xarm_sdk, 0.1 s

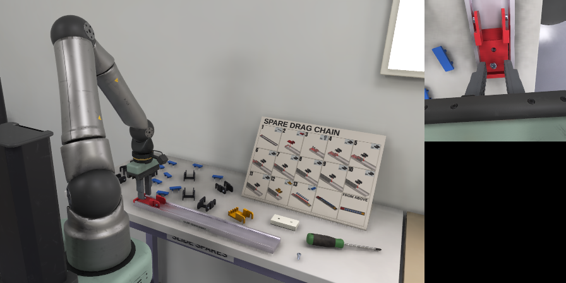R 381 141 41, 0 0 -100, -100 2 0, 26. Base. Camera -469 -567 603, 83 45 -32, 48 -88 2
arm.set_servo_cartesian([380.6, 140.8, 40.5, 179.9, 0.0, -91.3])
arm.set_gripper_position(198)
base.move(0.0, 0.0, 0.0)

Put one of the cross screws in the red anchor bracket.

arm.set_servo_cartesian([380.1, 140.0, 39.5, 179.9, 0.0, -91.2])
arm.set_gripper_position(168)
base.move(0.0, 0.2, 0.0)
